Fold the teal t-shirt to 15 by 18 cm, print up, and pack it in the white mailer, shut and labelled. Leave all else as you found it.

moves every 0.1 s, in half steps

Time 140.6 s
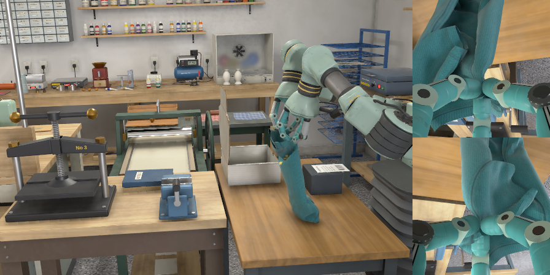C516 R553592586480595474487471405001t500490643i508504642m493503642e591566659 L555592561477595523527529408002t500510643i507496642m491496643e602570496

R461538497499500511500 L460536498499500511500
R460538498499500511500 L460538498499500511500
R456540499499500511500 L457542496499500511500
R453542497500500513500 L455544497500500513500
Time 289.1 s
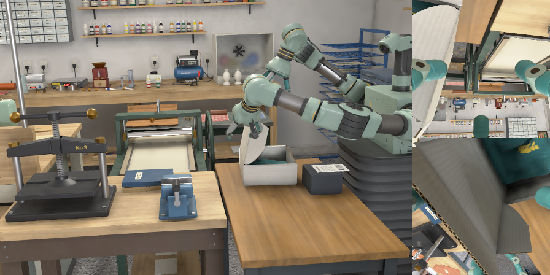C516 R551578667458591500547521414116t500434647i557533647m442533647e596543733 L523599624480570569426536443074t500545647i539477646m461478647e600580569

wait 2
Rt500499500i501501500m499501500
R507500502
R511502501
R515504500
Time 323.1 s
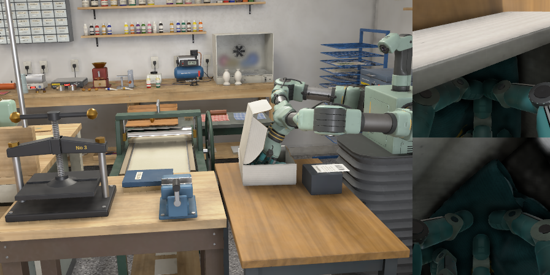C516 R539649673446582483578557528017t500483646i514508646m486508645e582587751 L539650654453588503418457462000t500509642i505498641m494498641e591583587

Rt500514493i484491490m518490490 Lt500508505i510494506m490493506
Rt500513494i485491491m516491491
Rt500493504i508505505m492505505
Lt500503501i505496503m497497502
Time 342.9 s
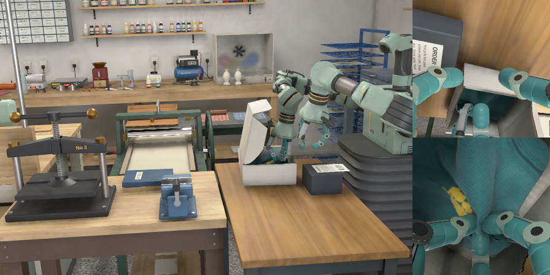C516 R563639665481598500598519500003t500489644i508504644m492504643e580577735 L578608609485597520435506424040t500528646i525485646m476486647e627569543

R509440502500500508500
R511438501500500508500
R511436503500500508500
R513432502501498510500
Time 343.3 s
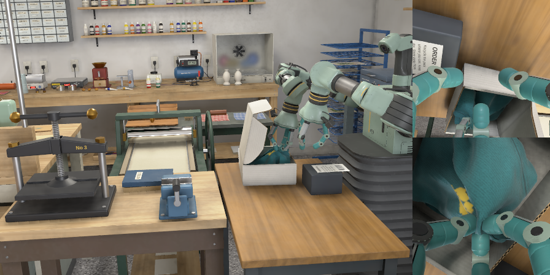C516 R564629665476597501597524500003t500489644i508504644m492504643e583569735 L578608609485597520435506424040t500528646i525485646m476486647e627569543

R517430501501498510500
R517428501501498510500m524487481
R517428501501500510500
R517428501499500511500
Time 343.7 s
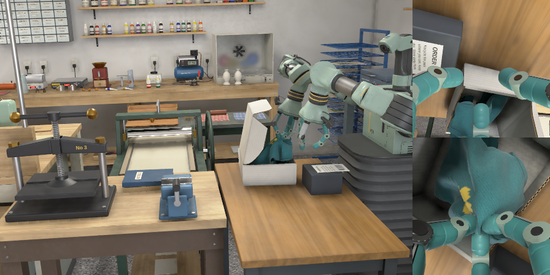C516 R566617665470595501595530501003t500489644i508504644m492504643e586560735 L578608609485597520435506424040t500528646i525485646m476486647e627569543

R517426501501498510500
R515426502500498508500
R515424502500498508500
R515422502500498508500
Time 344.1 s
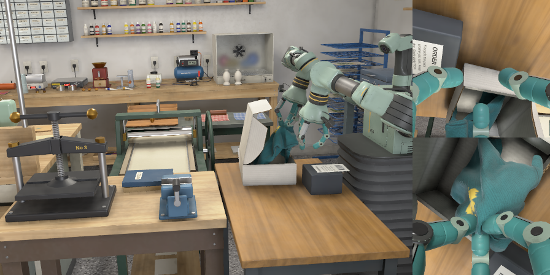C516 R568604665465594500594535502003t500489644i508504644m492504643e590552735 L578608609485597520435506424040t500528646i525485646m476486647e627569543

R515420502500498508500
R515420502502498508500
R515420502502498508500
R513420502500498508500
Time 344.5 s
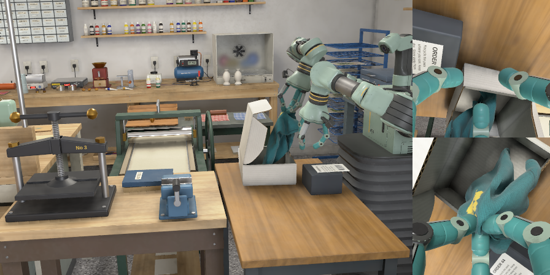C516 R571591665460592501592539504003t500489644i508504644m492504643e596543734 L578608609485597520435506424040t500528646i525485646m476486647e627569543

R511422503500498506500
R509424503500498506500
R507428504502498506500
R505430503502498508500
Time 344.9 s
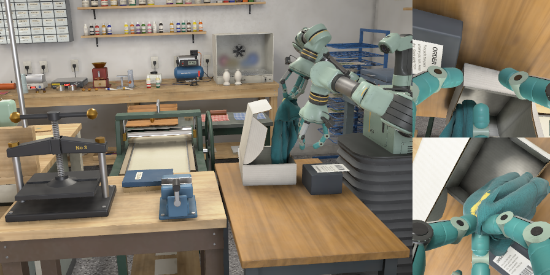C516 R572578665457590501590543505003t500489644i508504643m492504643e602536734 L578608609485597520435506424040t500528646i525485646m476486647e627569543

R502430501500498508500
R502430501500498508500t500519488
R503428503500498506500
R503428503502498506500
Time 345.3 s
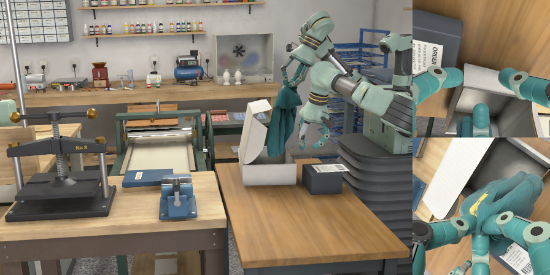C516 R572566665453588500588547506003t500489644i508504643m492504643e608530733 L578608609485597520435506424040t500528646i525485646m476486647e627569543

R505430503502498506500
R505434503502498508500
R503438503
R503446503500500506500
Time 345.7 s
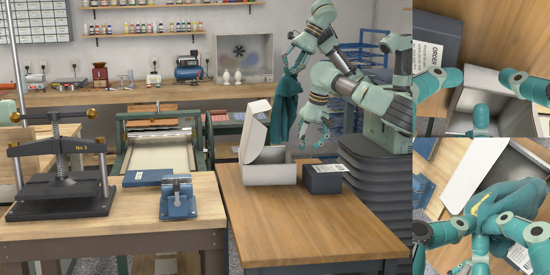C516 R572555665451587501587549508003t500489644i508504643m492504643e614524731 L578608609485597520435506424040t500528646i525485646m476486647e627569543

R502454501500500506500
R502466501
R501474504
hold
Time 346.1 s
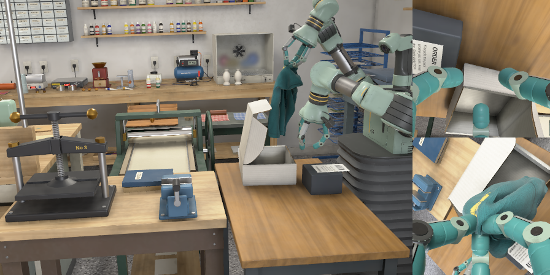C516 R572549665448586501585551508003t500488644i508504643m492504643e617522729 L578608609485597520435506424040t500528646i525485646m476486647e627569543

R501492504
hold
hold
hold
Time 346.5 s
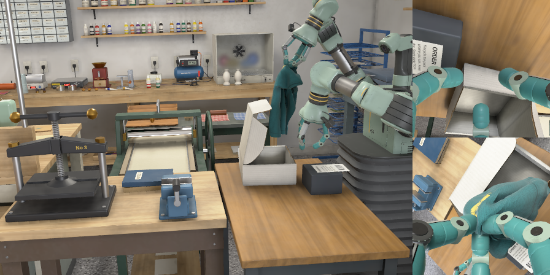C516 R571549665448586501585551508003t500488644i508504643m492504643e618522729 L578608609485597520435506424040t500528646i525485646m476486647e627569543

hold
hold
hold
hold
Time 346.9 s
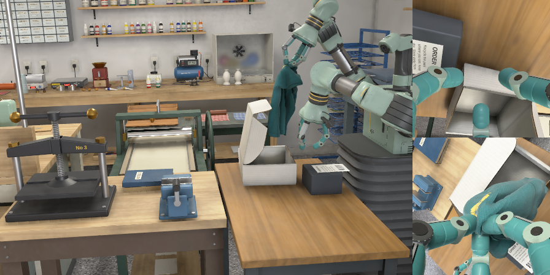C516 R572549665448586501585551508003t500488644i508504643m492504643e618522729 L578608609485597520435506424040t500528646i525485646m476486647e627569543

hold
hold
hold
hold
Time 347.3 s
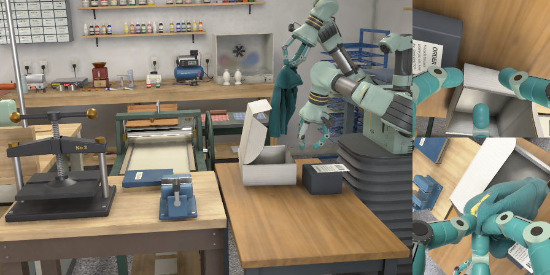C516 R572549665448586501585551508003t500488644i508504643m492504643e618522729 L578608609485597520435506424040t500528646i525485646m476486647e627569543

hold
hold
hold
hold
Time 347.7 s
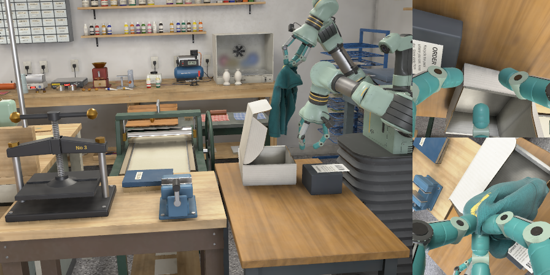C516 R572549665448586501585551508003t500488644i508504643m492504643e618522729 L578608609485597520435506424040t500528646i525485646m476486647e627569543

hold
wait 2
B500501500
B500506500
B500515500
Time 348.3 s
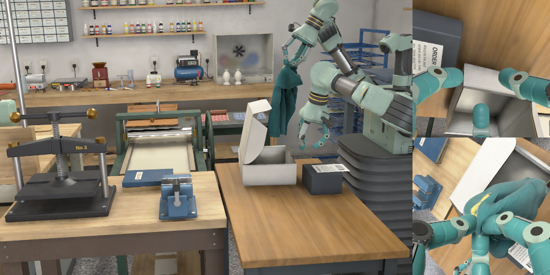C516 R572549665448586501585551508003t500488644i508504643m492504643e618522728 L578608609485597520435505424040t500528646i525485646m476486647e627569542

B500526500
B500536500
B500544500
B500551500
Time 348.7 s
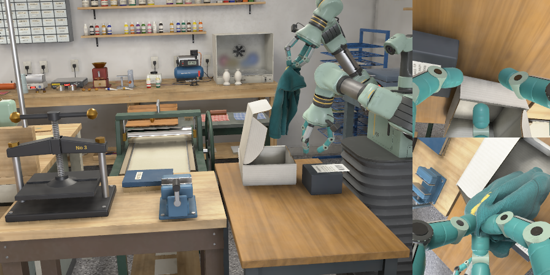C516 R573549651448586500585551508003t500488644i508504643m492504643e619522715 L579608596485597520435505424040t500528646i525485646m476486647e629569529

B500557500
B500561500
B500564500
B500566500
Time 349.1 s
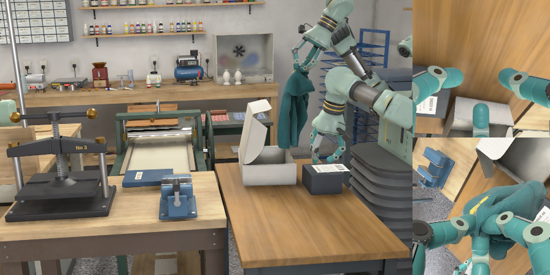C516 R575549626448586501585551508003t500488644i508504643m492504643e621522690 L581608571485597520435505424040t500528646i525485646m476486647e630569504

B500566500
B500564500
B500561501
B500556500
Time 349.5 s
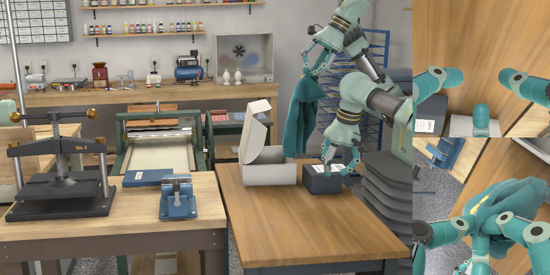C516 R577549599448586501585551508003t500488644i508504643m492504643e623522664 L583609544485597520435506424040t500528646i525485646m476486647e632569478

B500549500
B500541500
B500533500
B500524500
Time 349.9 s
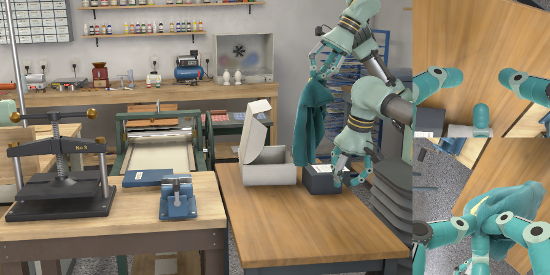C516 R578549581448586501585551508003t500488644i508504643m492504643e624522647 L584609526485597520435506424040t500528646i525485646m476486647e633569461

B500513500
hold
hold
hold
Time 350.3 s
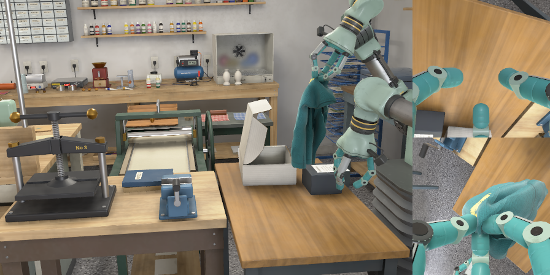C516 R578549579448586501585551508003t500488644i508504643m492504643e624522644 L585608523485597520435506424040t500528646i525485646m476486647e634569457

R504498499500498500500
hold
hold
hold
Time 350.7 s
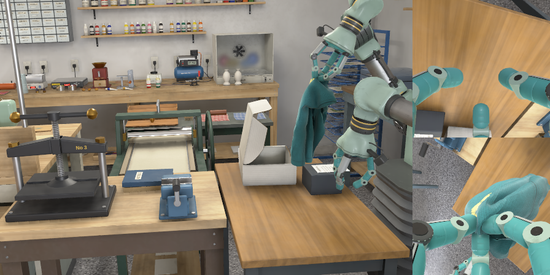C516 R578549578448586500585551508003t500488644i508504643m492504643e624522643 L585609523485597520435506424040t500528646i525485646m476486647e634569457

hold
hold
R503498503
hold
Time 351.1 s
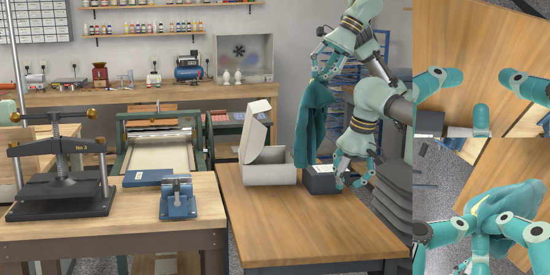C516 R578549579449586500585551508003t500488644i508504643m492504643e624522643 L584608523485597520435506424040t500528646i525485646m476486647e634569457

hold
hold
hold
hold
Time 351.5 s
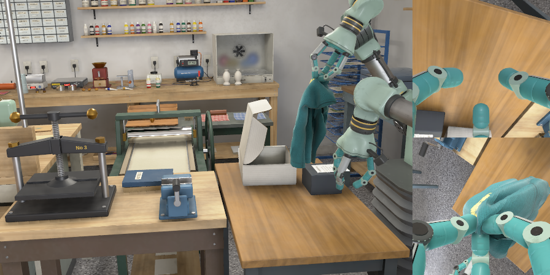C516 R578549578449586500585551508003t500488644i508504643m492504643e624522643 L585608523485597520435506424040t500528646i525485646m476486647e634569457

hold
L502498501
hold
hold
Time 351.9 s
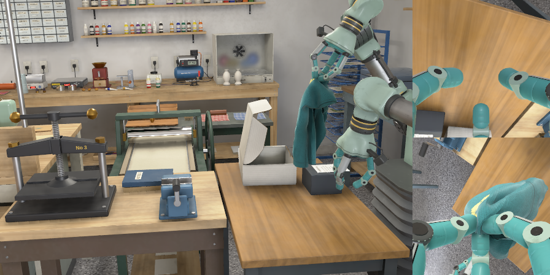C516 R578549578449586500585551508003t500488644i508504643m492504643e624522643 L585609523485597520435506424040t500528646i525485646m476486647e634569457

hold
hold
hold
hold
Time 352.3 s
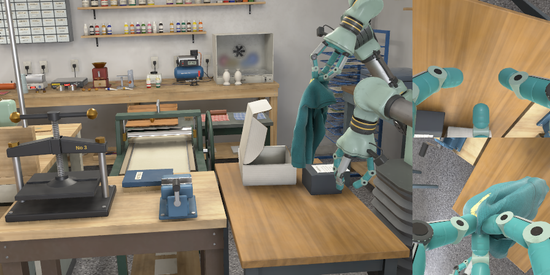C516 R578549578449586500585551508003t500488644i508504643m492504643e624522643 L585609523485597520435506424040t500528646i525485646m476486647e634569457

hold
hold
hold
hold
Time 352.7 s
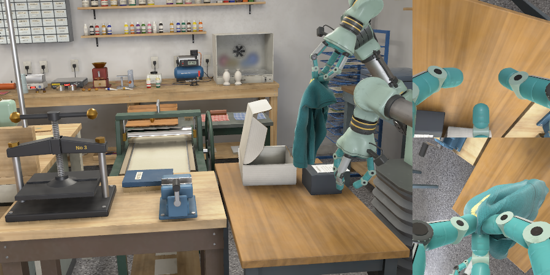C516 R578549578449586500585551508003t500488644i508504643m492504643e624522643 L585609523485597520435506424040t500528646i525485646m476486647e634569457

hold
hold
hold
hold
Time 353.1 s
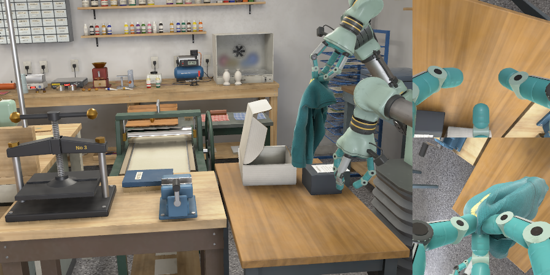C516 R578549578449586500585551508003t500488644i508504643m492504643e624522643 L585609523485597520435506424040t500528646i525485646m476486647e634569457

hold
hold
hold
hold
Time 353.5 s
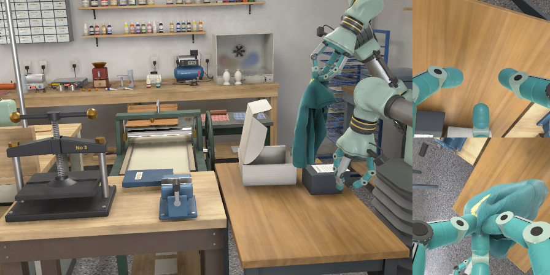C516 R578549578449586500585551508003t500488644i508504643m492504643e624522643 L585609523485597520435506424040t500528646i525485646m476486647e634569457

hold
hold
hold
R507498502
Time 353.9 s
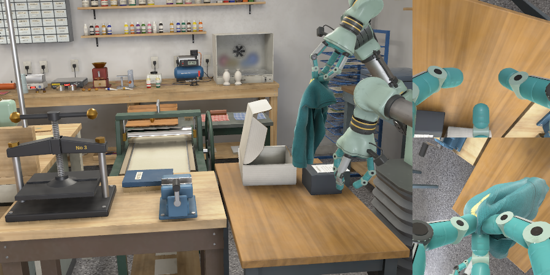C516 R578549578449586500585551508003t500488644i508504643m492504643e624522643 L585609523485597520435506424040t500528646i525485646m476486647e634569457

R511500501499500498500
R521504500498500494500
R529510498498500492500
R539514497498500488500
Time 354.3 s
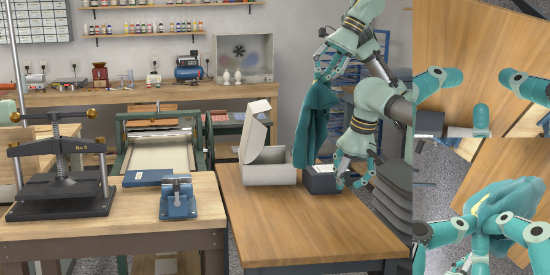C516 R581550578451587500587549508003t500488644i508504643m492504643e624522643 L585609523485597520435506424040t500528646i525485646m476486647e634569457

R544518495498498488500
R551520495497498484500
R555524494497500482500
R558526493497500482500
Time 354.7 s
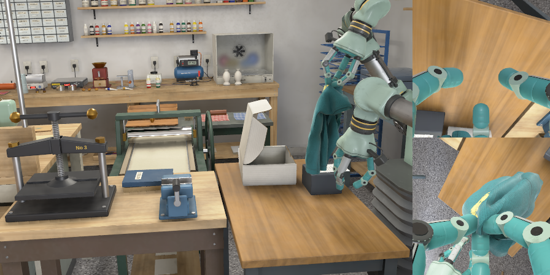C516 R589554577458591499591542508003t500489644i508504643m492504643e624522644 L585609523485597520435506424040t500528646i525485646m476486647e634569457

R560528490497500482500
R560530490496498480500
R558532491496500480500
R554534492496500478500
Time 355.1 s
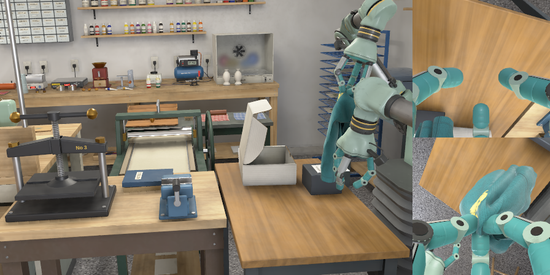C516 R599560575469595497595531508003t500489644i508504643m492504643e621524644 L585609523485597520435506424040t500528646i525485646m476486647e634569457

R550534491496500480500
R544534493496498480500
R538534493497498482500
R527534494497500484500
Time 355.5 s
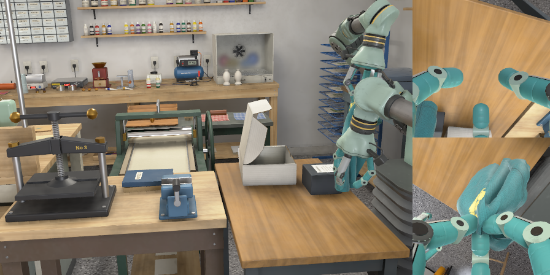C516 R607566573480598495598521508003t500489644i508504643m492504643e616528644 L585609523485597520435506424040t500528646i525485646m476486647e634569457

R519534494498500486500
R507536496498500488500
R497536497499500490500
R487538498500500492500
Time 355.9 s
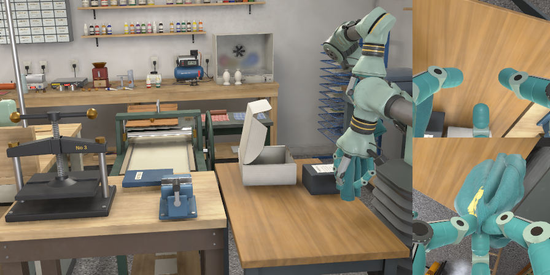C516 R609573572487599494599513507003t500489644i508504644m492504643e611532643 L585609523485597520435506424040t500528646i525485646m476486647e634569457

R480540498500500492500
R474542497500500492500
R470544499
R466544500501500496500
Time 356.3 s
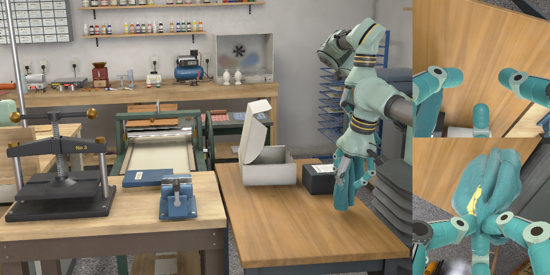C516 R605580571492600494599508507003t500489644i508504644m492504643e606538642 L585609523485597520435506424040t500528646i525485646m476486647e634569457

R465544500
R460544500499498498500
R456544501499500498500
R452546502499500498500
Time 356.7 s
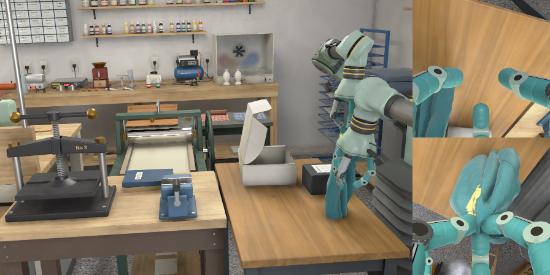C516 R598588570494600495599507508003t500489644i508504644m492504643e602543642 L585609523485597520435506424040t500528646i525485646m476486647e634569457

R448546501499500498500
R446548502
R444548502
R444548502500500500500
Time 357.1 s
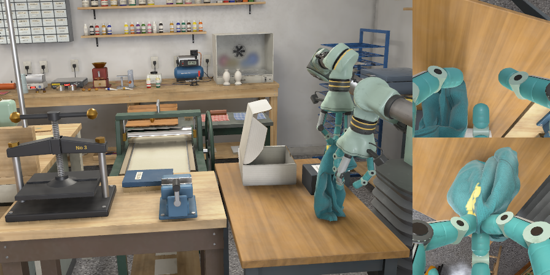C516 R588597570495600495600505508003t500489644i508504644m492504643e598549642 L585609523485597520435506424040t500528646i525485646m476486647e634569457

R444548502
R446550502
R444550500
R444552500
